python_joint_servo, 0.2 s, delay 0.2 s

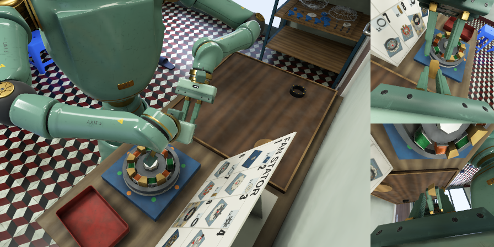R joints 89 12 -89 69 -81 89 -107, 465 60 960, -45 54 -71, -77 -64 0, 34. L joints 54 52 -64 133 65 -68 44, 438 94 933, 44 -55 -71, -77 -63 1, 18. Torso joints 306. Base. Camera 863 -155 1491, -57 33 -75, 48 88 1
right.servo_j([1.547, 0.212, -1.546, 1.209, -1.411, 1.557, -1.861])
right.gripper.move(0.034)
left.servo_j([0.947, 0.916, -1.112, 2.321, 1.134, -1.178, 0.768])
left.gripper.move(0.018)
torso.move(0.306)
base.move(0.000, 0.000, 0.000)

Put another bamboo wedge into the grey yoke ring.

right.servo_j([1.534, 0.196, -1.547, 1.211, -1.416, 1.535, -1.843])
left.gripper.move(0.010)
